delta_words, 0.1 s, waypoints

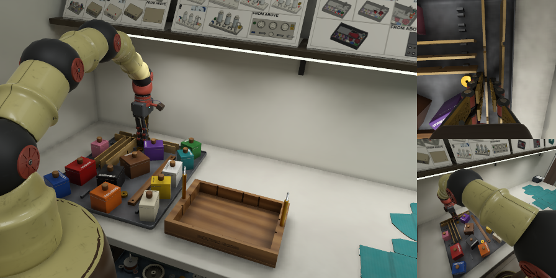R -233 646 1249, 1 100 0, 32 0 95, 12. Base. Camera 1545, 3 45 89, 100 -6 0

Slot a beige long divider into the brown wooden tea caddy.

R right 1 up 1 tipaway 0 close 12 B500500500
